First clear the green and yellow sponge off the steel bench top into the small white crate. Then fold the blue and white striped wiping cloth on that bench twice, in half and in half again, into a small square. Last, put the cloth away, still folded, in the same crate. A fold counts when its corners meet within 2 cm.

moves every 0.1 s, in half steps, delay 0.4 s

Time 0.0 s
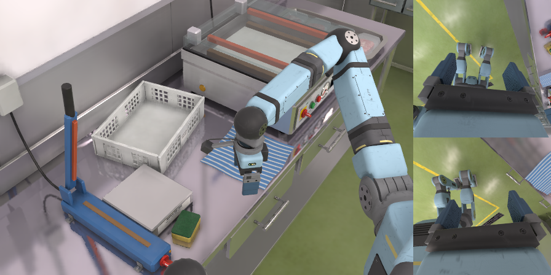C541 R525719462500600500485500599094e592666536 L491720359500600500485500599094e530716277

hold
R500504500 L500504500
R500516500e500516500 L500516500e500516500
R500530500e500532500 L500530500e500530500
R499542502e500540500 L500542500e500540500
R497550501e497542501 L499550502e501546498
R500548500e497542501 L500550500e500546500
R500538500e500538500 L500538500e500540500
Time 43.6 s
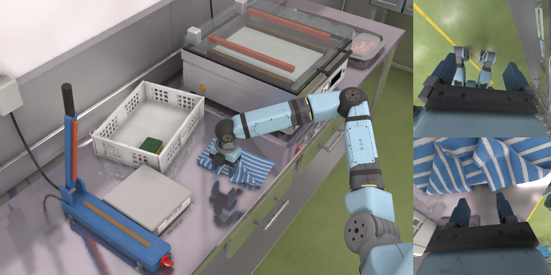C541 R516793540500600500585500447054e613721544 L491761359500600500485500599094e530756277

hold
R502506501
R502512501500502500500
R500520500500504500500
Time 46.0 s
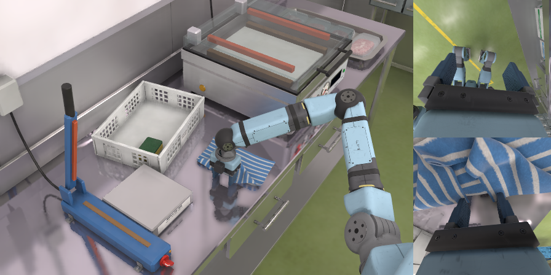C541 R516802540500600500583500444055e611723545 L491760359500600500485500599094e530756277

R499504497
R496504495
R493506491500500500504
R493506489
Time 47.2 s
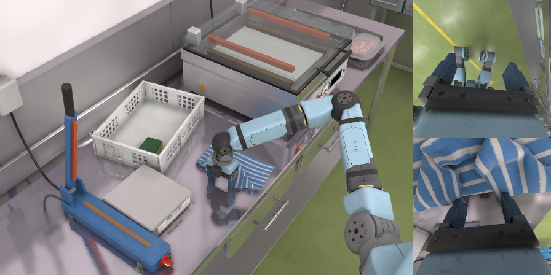C541 R514802536500600501583500444070e608726546 L491760359500600500485500599094e530756277

R492504486500500500505
R494506490
R497506493
hold
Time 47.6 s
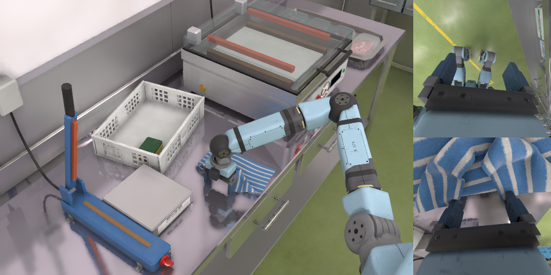C541 R512802532500600500583500444085e607727546 L491760359500600500485500599094e530756277

hold
hold
R498496499
R498486499499498502500
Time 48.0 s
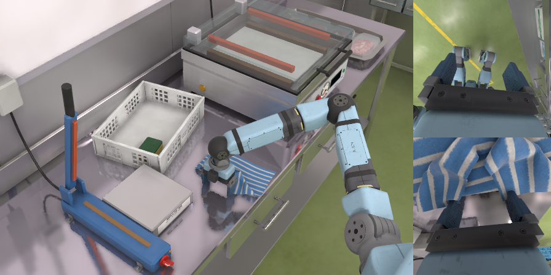C541 R511802530500600500583500444090e606729547 L491760359500600500485500599094e530756277

R501476498
R502470497500496500490
R504470493500492500500
R511474490500486500479
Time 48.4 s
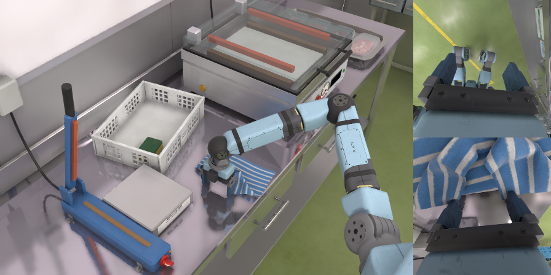C541 R511802530500600500583500445090e606729547 L491761359500600500485500599094e530756277

R519476483500484500500
R525480478500482500489
R525488478500480500500
R526496480500480500487
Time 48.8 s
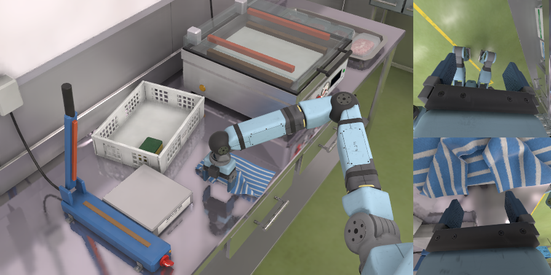C541 R512795529500600500586500449072e607727546 L491761359500600500485500599094e530756277

R527502479498480499500
R527504479498482499494
R522504483500484500500
R516504489500488500500
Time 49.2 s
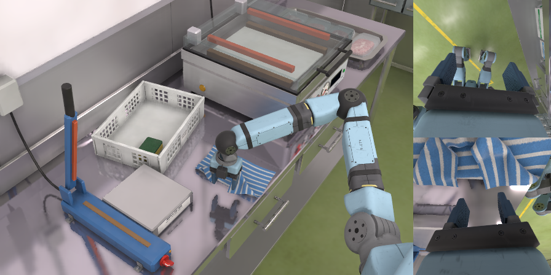C541 R517792525499600500593501462049e612723545 L491761359500600500485500599094e530756277

hold
R501502498
hold
hold
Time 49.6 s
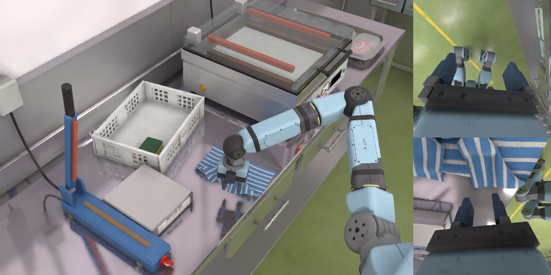C541 R522792520500600500597500475039e616720544 L491760359500600500485500599094e530756277

R503506502500502500500
R505512503500504500503
R505516503500506500500
R506522506500508500500
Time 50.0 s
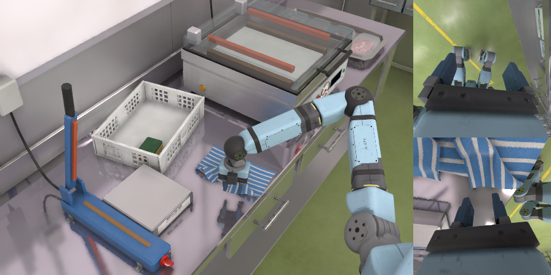C541 R523793520500600500597500476039e616719544 L491761359500600500485500599094e530756277

R504526505500508500496
R502524501
R500520500
R500514500
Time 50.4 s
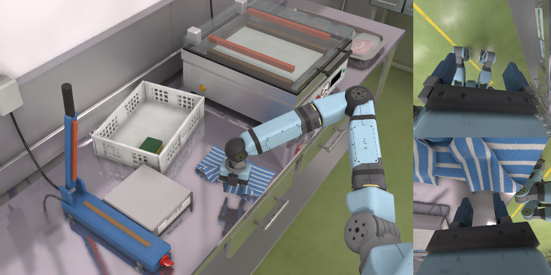C541 R524796521500600499596500472042e617719544 L491761359500600500485500599094e530756277

R500508500
hold
hold
hold
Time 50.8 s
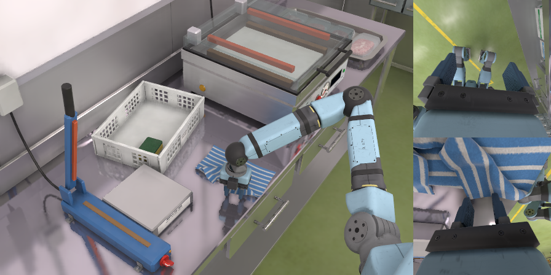C541 R524801521500600499595500470038e616720544 L491761359500600500485500599094e530756277

hold
R500502500
R500504500
R500506500
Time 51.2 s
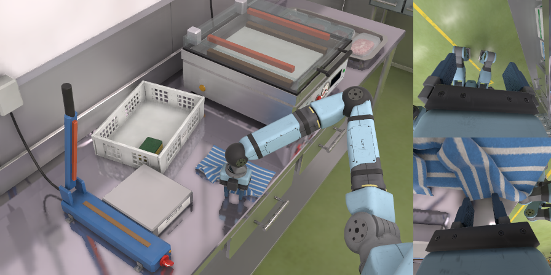C541 R524801521500600499595500470038e615720544 L491761359500600500485500599094e530756277

R500506500
R500504500
R500506500
hold
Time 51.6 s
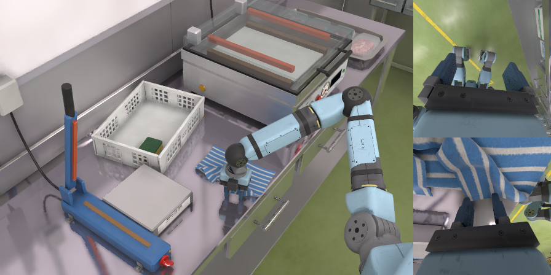C541 R524802521500600499595500470038e615720544 L491761359500600500485500599094e530756277

R500506500500500500500
hold
hold
R500504500500500500495
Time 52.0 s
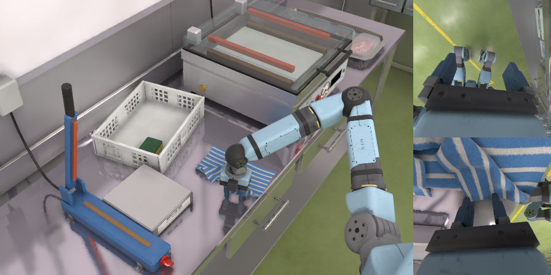C541 R524802521500600500595500470038e615720544 L491760359500600500485500599094e530756277

hold
R498506499
hold
hold
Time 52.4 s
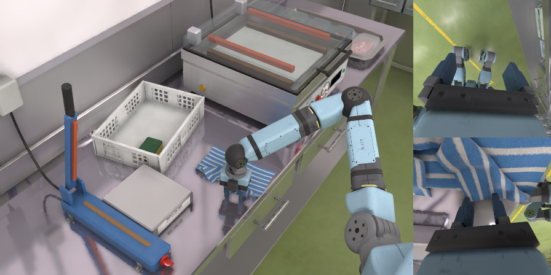C541 R524802521500600500595500470038e615720544 L491761359500600500485500599094e530756277

R500504500
R500504500499500502495
hold
R500506500
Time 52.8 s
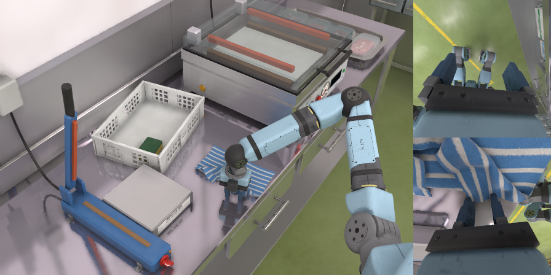C541 R524802521500600501595500470033e614720544 L491760359500600500485500599094e530756277

hold
R500504500500500500495
hold
R497506501
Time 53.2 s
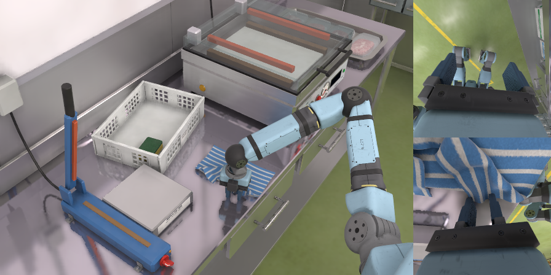C541 R524802521500600500595500470028e615720544 L491760359500600500485500599094e530756277

hold
R500504500499500502495
hold
R500506500
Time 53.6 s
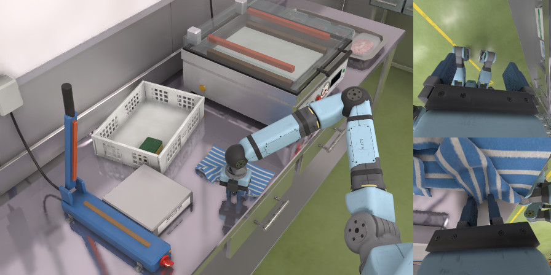C541 R524802521500600501595500470024e615720544 L491760359500600500485500599094e530756277

hold
R500506500498500499496
hold
R499504502499500502497
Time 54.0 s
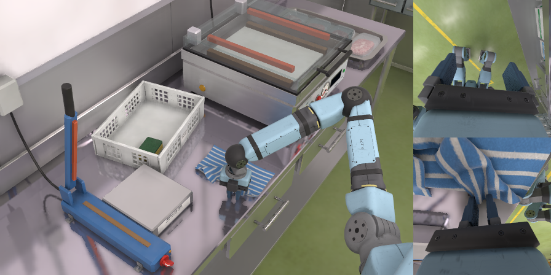C541 R524802521500600501595500470019e615720544 L491760359500600500485500599094e530756277

hold
R500506500500500500497
hold
hold
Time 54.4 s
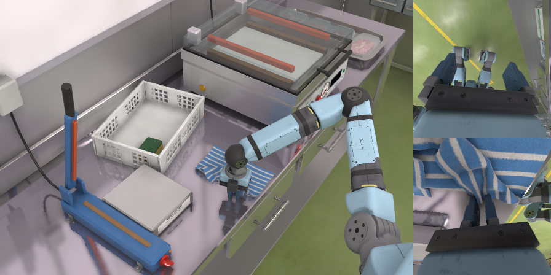C541 R524802521500600500595500470012e615720544 L491760359500600500485500599094e530756277

hold
R500504500497500501497
hold
R498506499
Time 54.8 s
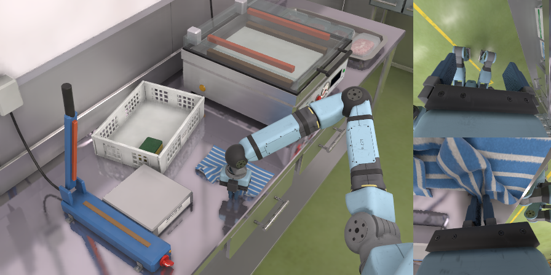C541 R524802521500600501595500470009e615720544 L491760359500600500485500599094e530756277

hold
hold
hold
hold
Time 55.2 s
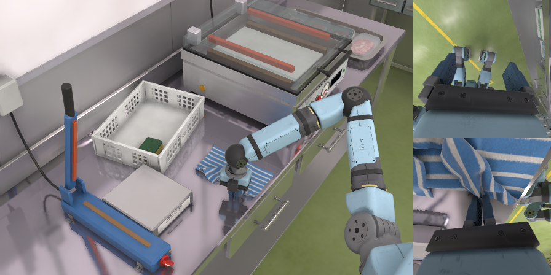C541 R524802521500600500595500470007e615720544 L491760359500600500485500599094e530756277

hold
hold
hold
hold
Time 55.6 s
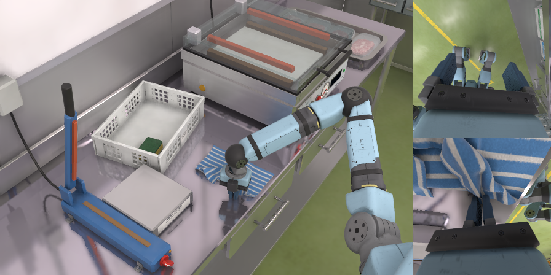C541 R524802521500600500595500470007e615720544 L491760359500600500485500599094e530756277

hold
hold
R500502500
R502498501
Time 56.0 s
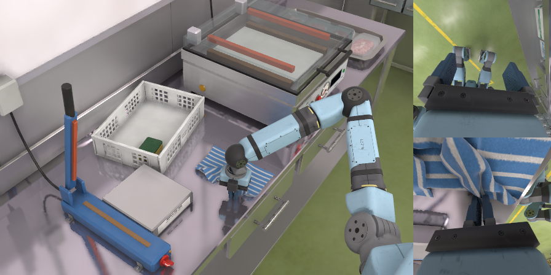C541 R524802521500600500595500470007e615720544 L491760359500600500485500599094e530756277

R502494501
R502488501499502502500
R502486501
R502486501498500503500
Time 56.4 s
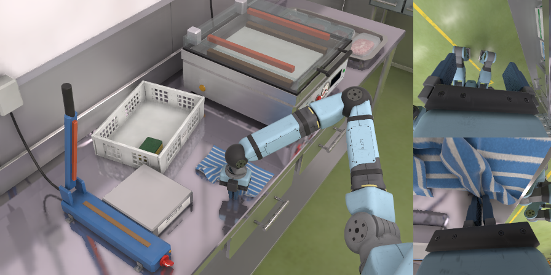C541 R524802521500600500595500470007e615720544 L491761359500600500485500599094e530756277

R502486504
R502486504500500504500
R503486502499500506500
R503488502
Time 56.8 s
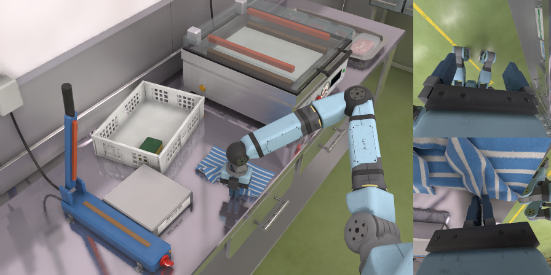C541 R525800521499600499595501469007e616719544 L491760359500600500485500599094e530756277

R502490504498500503500
R501492503
hold
hold
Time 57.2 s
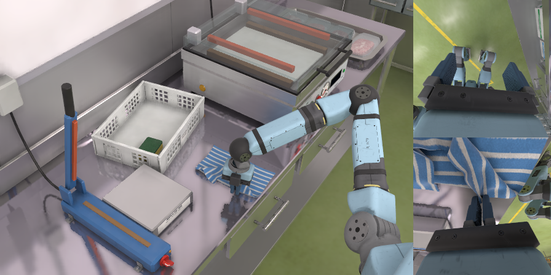C541 R525796522495600498595504470007e620717543 L491760359500600500485500599094e530756277

R500500500
hold
hold
R502494501499500502500
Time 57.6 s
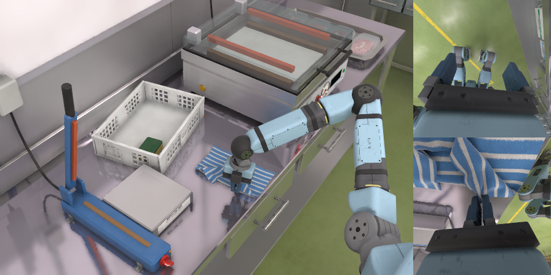C541 R526795522494600497595505470007e621716542 L491760359500600500485500599094e530756277

R505486503497498505500
R510478503495498509500
R511474504497498510500
R510474506496498511500
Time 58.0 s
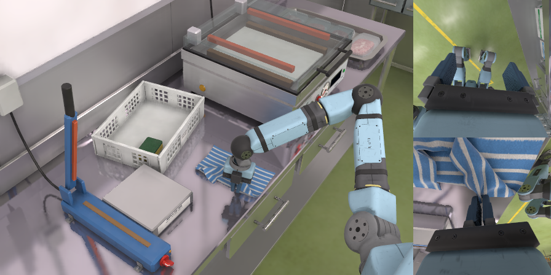C541 R526795522494600497595505469007e621716542 L491761359500600500485500599094e530756277

R513476505494498510500
R515480506494496510490
R516482507496496511500
R518484509495498513500
